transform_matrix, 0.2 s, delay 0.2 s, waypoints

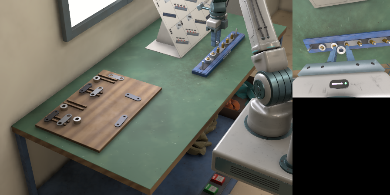R 451 -408 86, -1 0 -100, -3 -100 0, 27. Base. Camera -254 1257 1058, 44 -69 -58, -85 -53 -2
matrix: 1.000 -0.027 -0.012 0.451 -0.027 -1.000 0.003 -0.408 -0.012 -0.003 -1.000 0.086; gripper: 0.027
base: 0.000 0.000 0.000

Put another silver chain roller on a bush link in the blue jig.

matrix: 1.000 -0.004 -0.009 0.445 -0.004 -1.000 -0.005 -0.430 -0.009 0.005 -1.000 0.078; gripper: 0.018
